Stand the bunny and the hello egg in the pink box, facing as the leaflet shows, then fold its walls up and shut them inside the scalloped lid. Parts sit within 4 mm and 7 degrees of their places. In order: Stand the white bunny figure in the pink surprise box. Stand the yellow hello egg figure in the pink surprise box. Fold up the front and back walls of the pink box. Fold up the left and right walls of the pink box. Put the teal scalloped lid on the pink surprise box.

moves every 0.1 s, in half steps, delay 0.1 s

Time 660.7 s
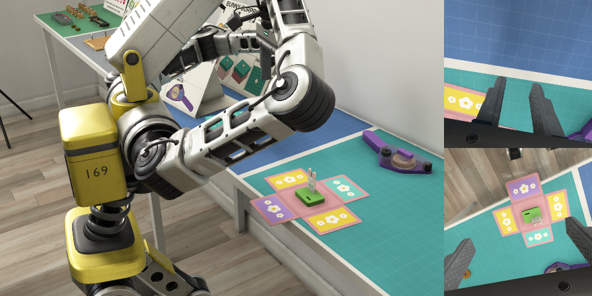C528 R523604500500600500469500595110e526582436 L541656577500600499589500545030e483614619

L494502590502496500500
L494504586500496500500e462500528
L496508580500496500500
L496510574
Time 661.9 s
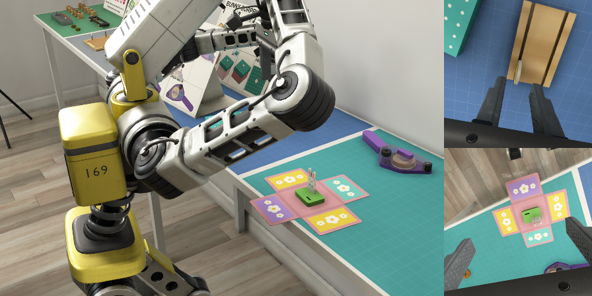C528 R523603500500600500469500595110e526582436 L537662617500600500586500551030e467618631

L500508498500500500497
L500518498500500500495
L500526500500500500496
L502528500500500500495
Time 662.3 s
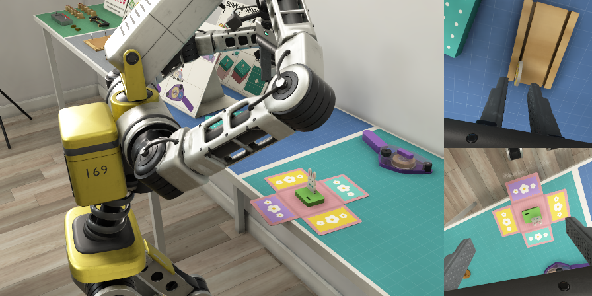C528 R523603500500600500469500595110e526582436 L537665617500600500586500551023e467620631

L502530500500500500496
L502530498500500500496
L500526498
L500520500e498498500
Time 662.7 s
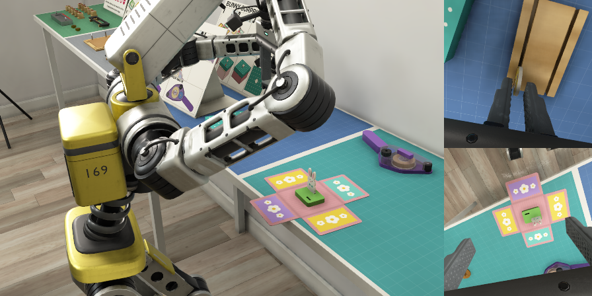C528 R523603500500600500469500595110e526582436 L538671617500600500586500551016e467622631

Le496498502
L500502500
hold
L500500500500500500495
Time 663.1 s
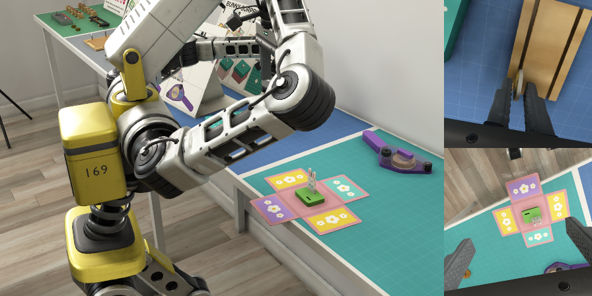C528 R523603500500600500469500595110e526582436 L538673617500600500586500551016e467622631

L500500500
hold
L500500500500500500497
hold
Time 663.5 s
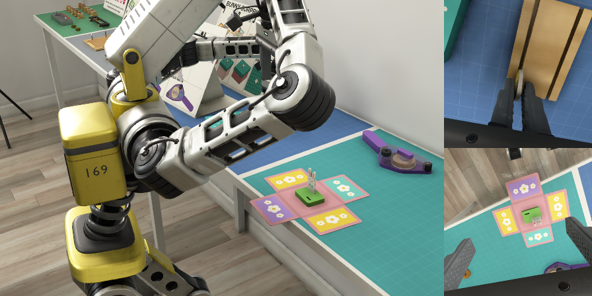C528 R523604500500600500469500595110e526582436 L538673617500600500586500551006e467622631

L500500500500500500497
hold
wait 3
L502492500500500500505
L502484500
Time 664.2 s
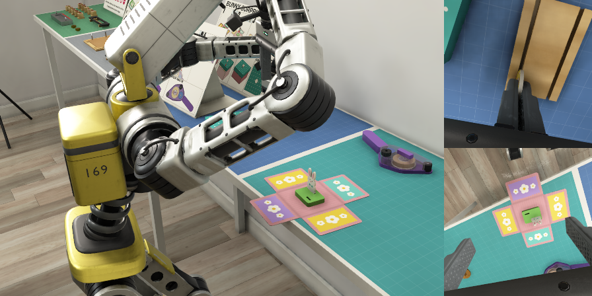C528 R523603500500600500469500595110e526582436 L537673617500600500586500551003e467622631

L502474500
L500466500502500498500
L500458492
L498456484
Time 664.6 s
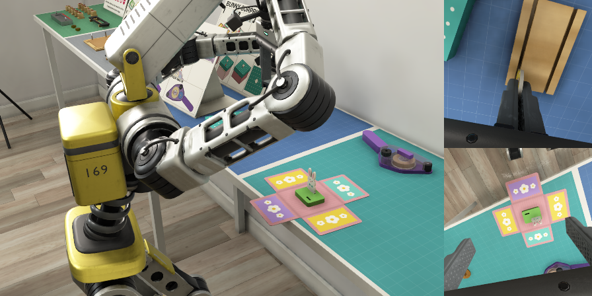C528 R523603500500600500469500595110e526582436 L538666616500600500586500551003e467619631

L498460472
L496470460
L494480450
L492488444500502500500e512486492
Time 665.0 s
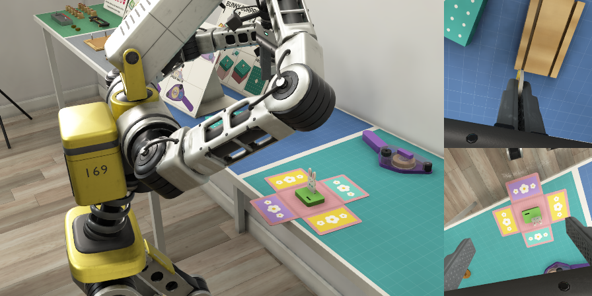C528 R523603500500600500469500595110e526582436 L537659611500600500586499551003e469617630

L492492436500504500500
L492492428498504500500
L492492422498504500500
L492494416
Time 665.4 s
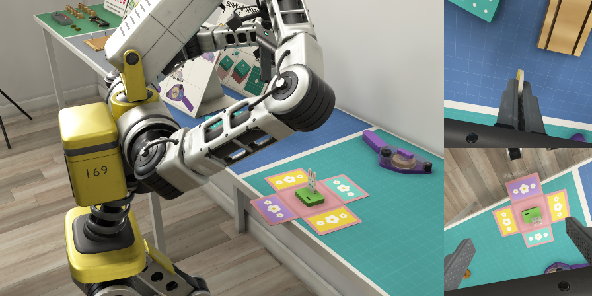C528 R523603500500600500469500595110e526582436 L536657595501600500587499548003e473615627

L492494410500504502500
L492494406
L492496402500504500500e542490464
L494498402498504500500e542486460
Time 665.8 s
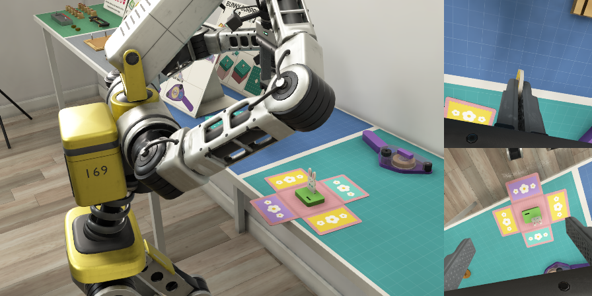C528 R523603500500600500469500595110e526582436 L534655575500600500589500546003e482614620

L496498402498504500500
L498498404500504500500
L498500408500504500500
L498502410498504500500
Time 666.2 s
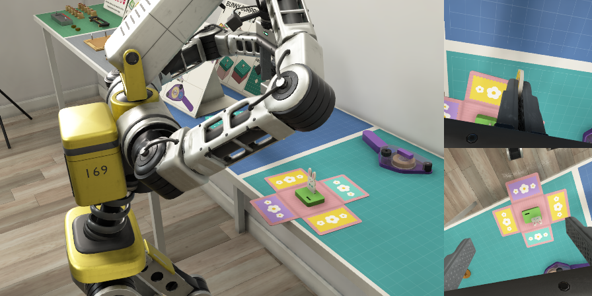C528 R523603500500600500469500595110e526582436 L533655557500600500590500544003e489612612

L498502412498504500500
L500504412500504500500
L502504416500504498500e530490438
L506506422500504498500
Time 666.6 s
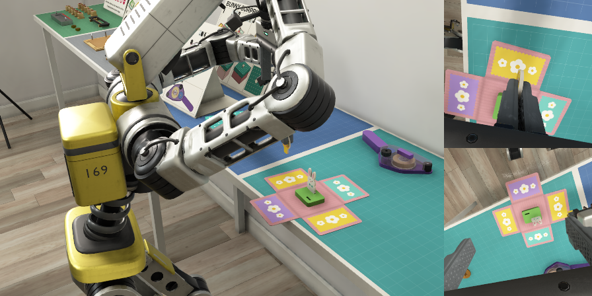C528 R523604500500600500469500595110e526582436 L533656535500600500591500541003e500611596

L512506430
L520508436498504500500
L524510438
L526512442500502500500
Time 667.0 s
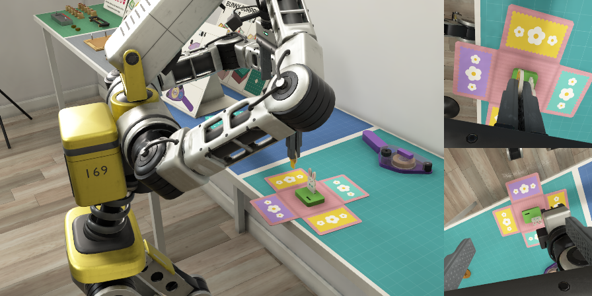C528 R523603500500600500469500595110e526582436 L537657520500600500592500538003e505611582

L526516452
L522520464
L514524478
L510528488
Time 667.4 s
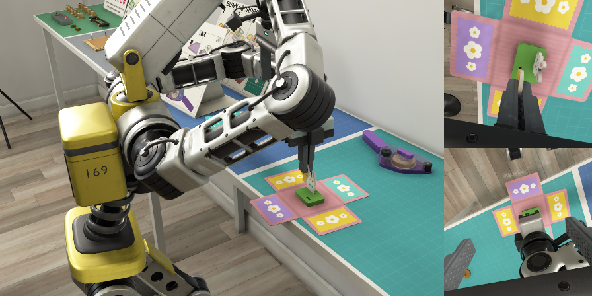C528 R523603500500600500469500595110e526582436 L542661510500600500592500538003e507613572

L508526496
L504520500
L502512500
hold
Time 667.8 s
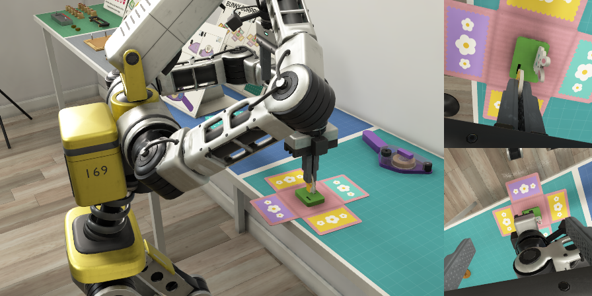C528 R523603500500600500469500595110e526582436 L543666509500600500592500538003e507616572

hold
hold
L498502500
L498506500e500496500
L500510502
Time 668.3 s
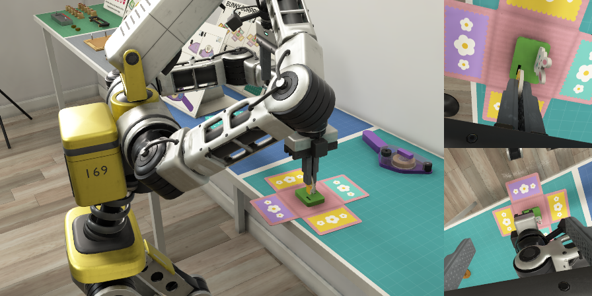C528 R523604500500600500469500595110e526582436 L543667509500600500592500538003e507616572

L500510502
L498512500
L498510500
hold
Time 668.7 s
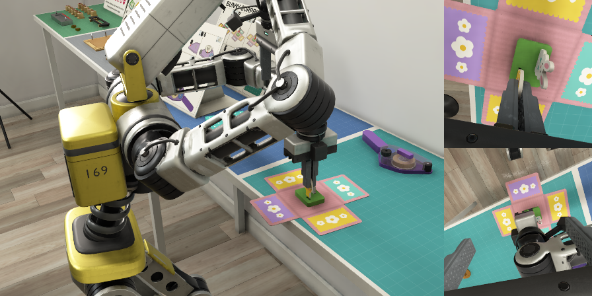C528 R523603500500600500469500595110e526582436 L542669509500600500592500538003e507617572

hold
hold
L502500500
L502502500
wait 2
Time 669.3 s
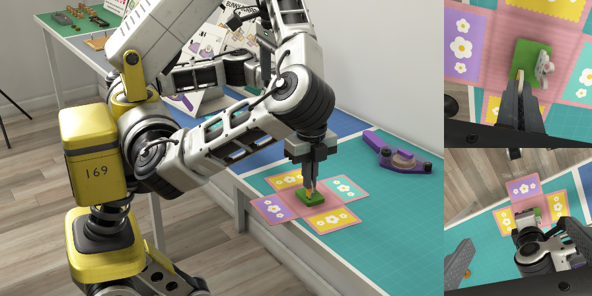C528 R523603500500600500469500595110e526582436 L543669510500600500592500538003e507617572

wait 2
L500502500
hold
L500502500
L500502500
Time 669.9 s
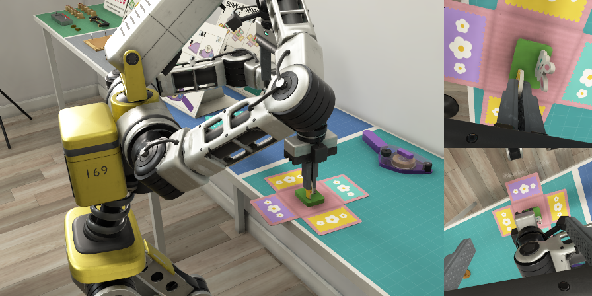C528 R523603500500600500469500595110e526582436 L543670509500600500592500538003e507617572

L500504500
L500506500
L500506500
L500506500
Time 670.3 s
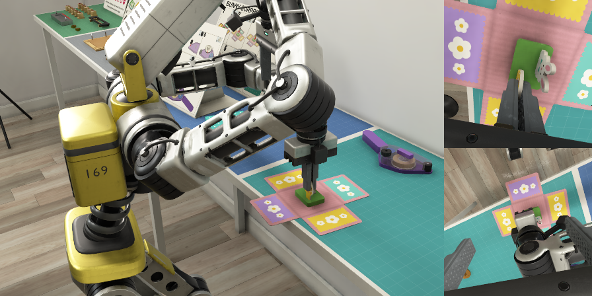C528 R523603500500600500469500595110e526582436 L543671509500600500592500538003e507618572

L500508500
L500508500
L500506500
L500506500
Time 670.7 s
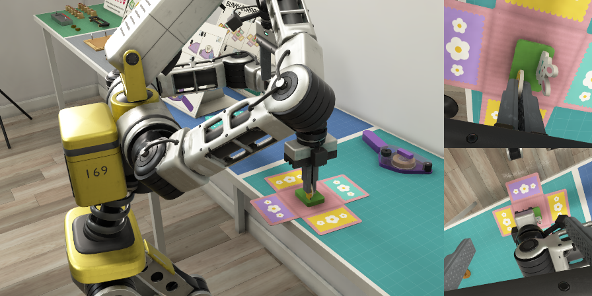C528 R523603500500600500469500595110e526582436 L543672509500600500592500538003e507618572

L500506500
L500504500
L500504500
hold
L500504500
hold
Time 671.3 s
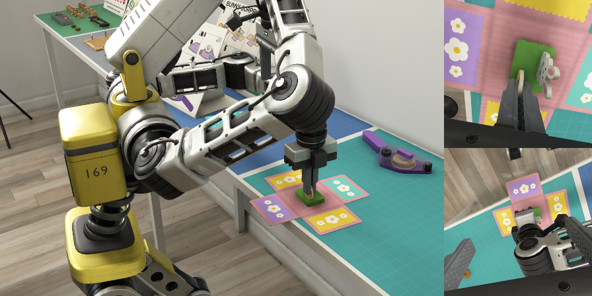C528 R523604500500600500469500595110e526582436 L543673509500600500592500538003e507619572

hold
L500500500
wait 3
L500500500500500500514
L500500500500500500510
hold
hold
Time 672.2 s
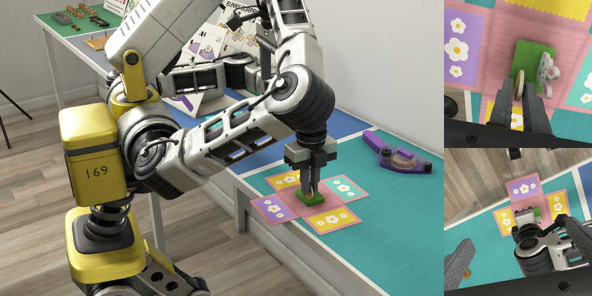C528 R523603500500600500469500595110e526582436 L543673509500600500592500538013e507619572

R504500494500502500494
R514504480500506500500e494502480
R526506464500512500487e486504464 L500498500
R534506450500516500500e480506452 L500492500
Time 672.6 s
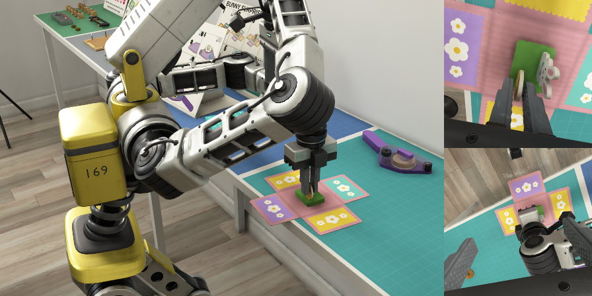C528 R526604496500600500473500596095e524583432 L543673509500600500592500538013e507619572

R540506442500518500490e476508448 L500484500
R544508438500520500500e474508448 L500476500
R546510436500520500490e474508452 L500472500
R544510438500520500500e476508458 L500470500
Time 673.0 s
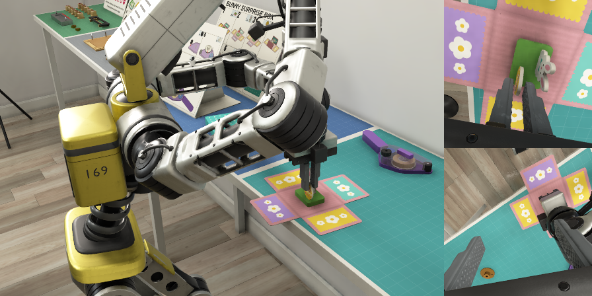C528 R534606485500600500486500599075e520584424 L543669509500600500592500538013e507617572

R540510444500518498495e478508466 L500472500
R534508454498514498500e482506476 L500478500
R524504468498510500500e488504484 L498484500
R510502484500506500500
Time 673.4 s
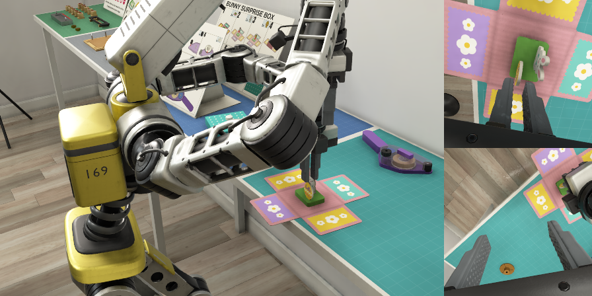C528 R543608473500600500499500600070e515586415 L543663509500600500592500538013e507614572

L500498500
R500500500
hold
R506504502500504500497 L498500500500498500500
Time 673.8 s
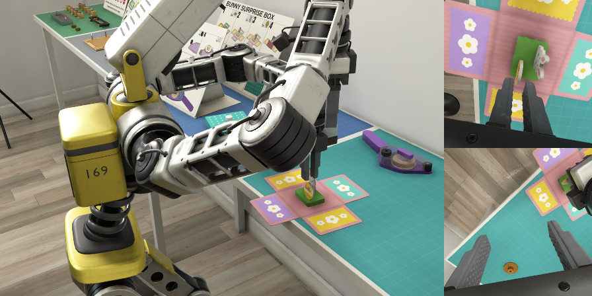C528 R543608472500600500500500600070e515586415 L543663509500600500592500538013e507614572

R520516504500518500497e498492504 L492500500500492500500
R534524504500528500500e498490506 L488500498500488500500
R540526504500532500500e504494508 L488500498500486500500
R538528506500534500497 L486500498500484500503
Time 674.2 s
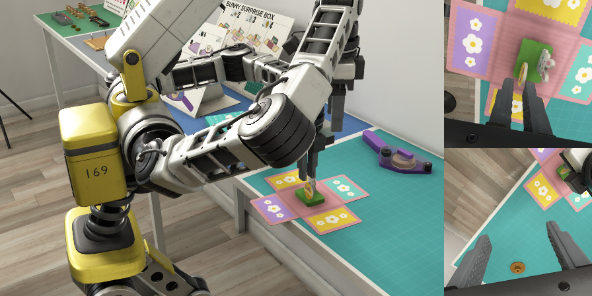C528 R548611473500600500514500599067e515585416 L541663509500600500590500544013e507614572

R538530510500534500500 L484500498500482500500
R536530512502534500500 L484500496500482500500
R534530512502534500500 L484500496500482500500
R534530512500536498496 L482500496500480500500
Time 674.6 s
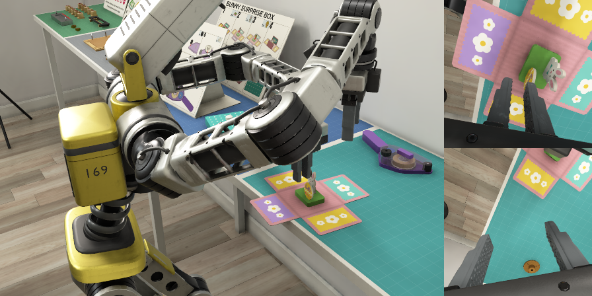C528 R557619476499600501542499591064e518586419 L537663508500600500582500557016e506613574

R534530514500536498500 L482500496500480500500
R534530516502536500500 L482500496500480500500
R534530518502536500500e512498522 L480500496500478500500
R534530518500538500496e512496524 L480500498500478500503
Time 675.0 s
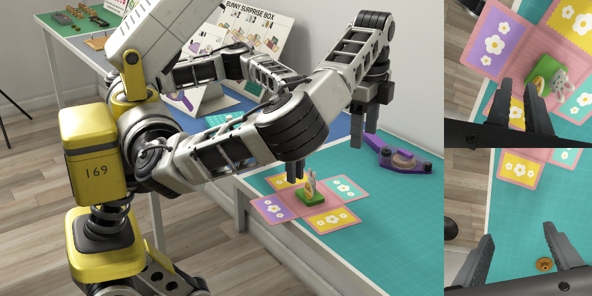C528 R564624479500600501563499578060e521587422 L533663508501600500574499568016e506613574

R530530520500538500500 L478500498500478500500
R530532520500538500500 L480502496500476502500
R530532520500538498500 L480502496500476502500
R530532522502538498496 L478502496500476500500
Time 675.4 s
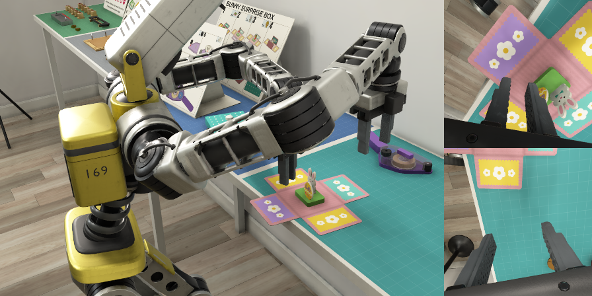C528 R571631483500600501582500557056e524587427 L529663507500600500560500580019e506613575

R528532524502538500500 L478500494500476500500
R528532528502538500500 L478502494500476500503e498492504
R526532532500538500500 L478504494500476500500e498490502
R522532536500538500496 L478506496500476500500
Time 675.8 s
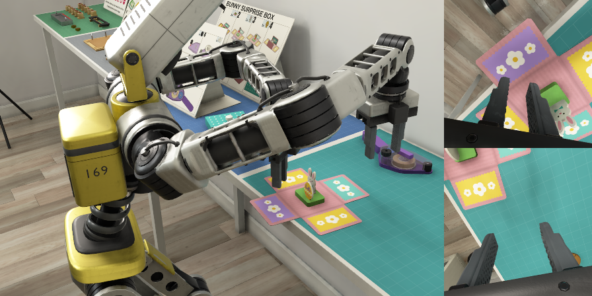C528 R577638489500600502595499531052e528588433 L524664506500600500545499589022e506612575

R520532540500538498500 L478506494500476500500
R518530542502540498500 L478508494500476500500
R516530544502540500500e512502542 L478510494500476500500
R514532544500538500495 L478510494500476500503
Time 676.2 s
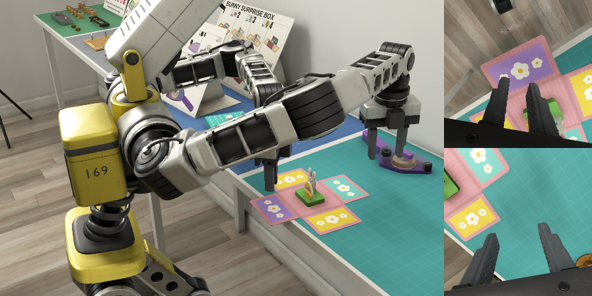C528 R581646499501600502600499498048e532589444 L519666504501600501526499597022e506611575

R512530544500538500500 L478510494498476502500
R508530542502538500500 L480510494498476502500
R506532542502538498500 L482512496500476500500
R504534540500538498496 L484512496500476500500
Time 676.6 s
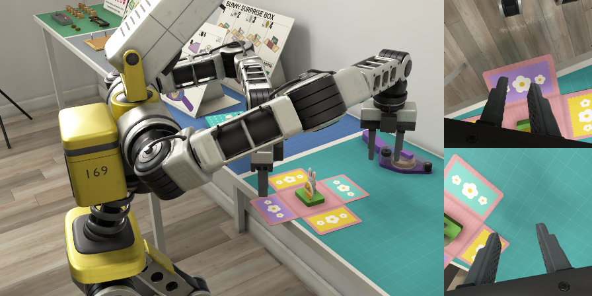C528 R583652507501600502596499473043e534591451 L515668503500600500510500600025e506612575

R502532536500536500500 L486512494500478500500
R500534532502536500500 L488510494500478500503
R498534530502536500500 L490510494500478500500
R498534530500536500496 L490512496500480500500
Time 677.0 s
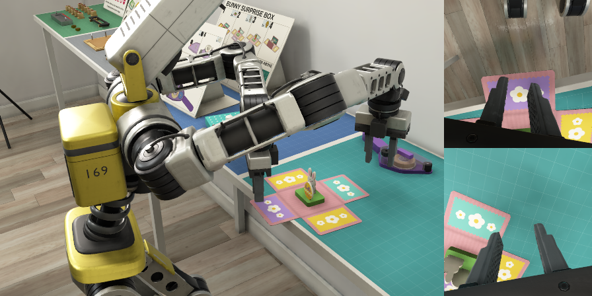C528 R583660515502600502583499444039e536594459 L512670502500600500490500600028e506613574

R498534530500536500500 L490514496500480500500
R496536530502536500500 L490514496500480500500
R494536528502536500500e508524518 L492516496500482500500
R492536530500534500497e506526516 L494516498500484500500
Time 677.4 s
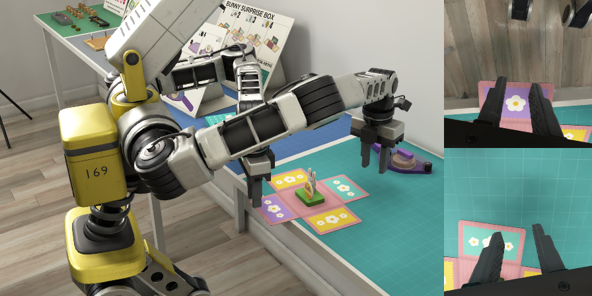C528 R582668522502600502565500424035e537598465 L510674501500600500476500597028e507614573

R490536528500534500500e506522520 L494514498500484500500
R488534528500532498500 L494514498500484500503
R488534526500532498500 L496514498500486500500
R490530522502526500500 L496512498500488500500
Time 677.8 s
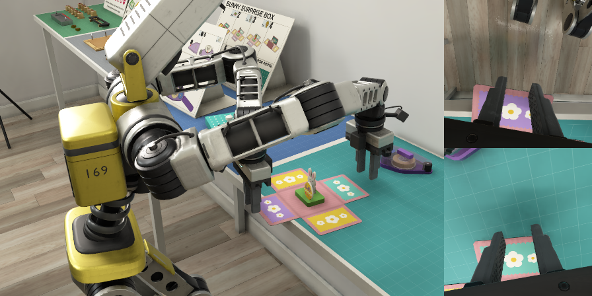C528 R580676528504600501544499410032e538602470 L509677501500600500465500594031e507615572

R494514512502514500500 L498506498
R498502502500504500497
hold
hold
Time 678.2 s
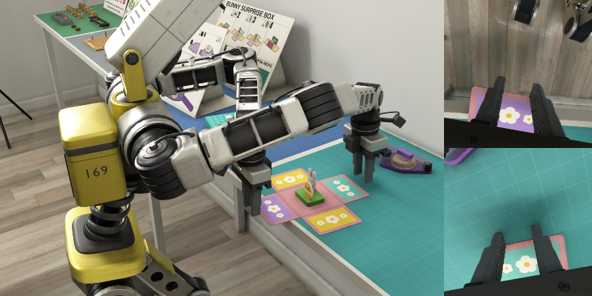C528 R579677529503600501538500408029e538602471 L508678500500600500462500593031e507615572

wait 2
R500502500 L500502500
R498504500 L502506502
R498506500 L502510502
R498508500 L502512502
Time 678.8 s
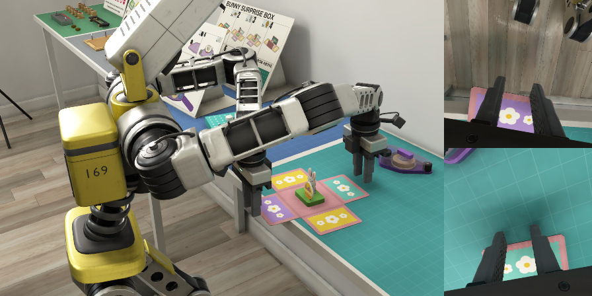C528 R579678529503600501538500408029e538603471 L509679501500600500462500593031e507616572

R500508500 L502512500
R500508498 L504510500
R498508498 L502510500
R498508500 L502510500
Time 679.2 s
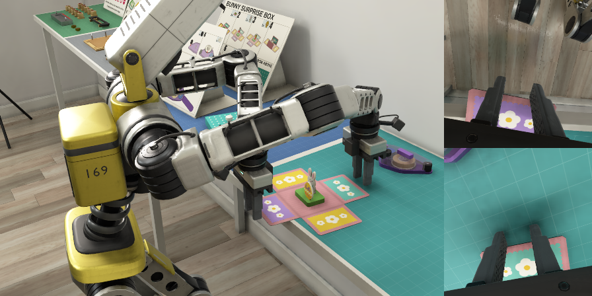C528 R579680529503600501538500408029e539603471 L509681501500600500462500593031e507617572

R498506500 L502510500
L502508500
R500502498 L502506500
R500504500 L502504500
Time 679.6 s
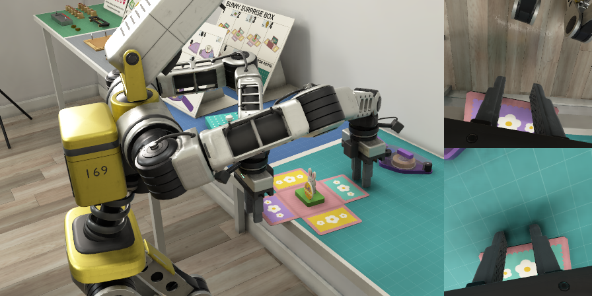C528 R578681529503600501538500408029e539604471 L510683501500600500462500593031e507618572

R498504500 L500504500
R498502500
L500502502
R500504500 L500504502
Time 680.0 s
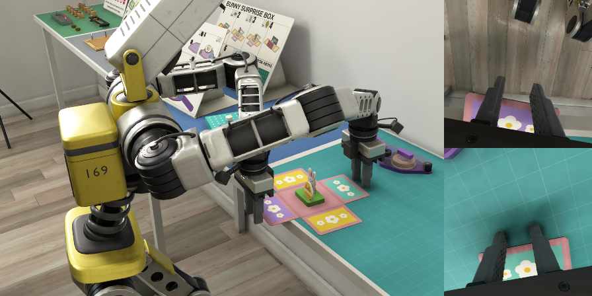C528 R578681529503600501538500408029e539604471 L510683501500600500462500593031e507619572

hold
R500500500 L500500500
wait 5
R498500500 L502500500
R496500498
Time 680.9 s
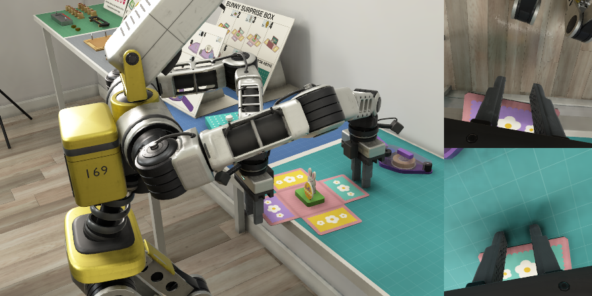C528 R578681529503600501538500408029e539604471 L510684501500600500462500593031e507619572

L502500502
R498502498
L502500500
R498502498 L502500500
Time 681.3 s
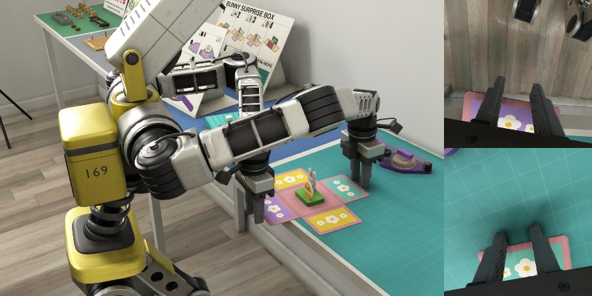C528 R578681529504600501538500408029e539603470 L510684501500600500462500593031e507619572

hold
hold
R498502500
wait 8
R498500498 L502498500
R498496498 L502496500
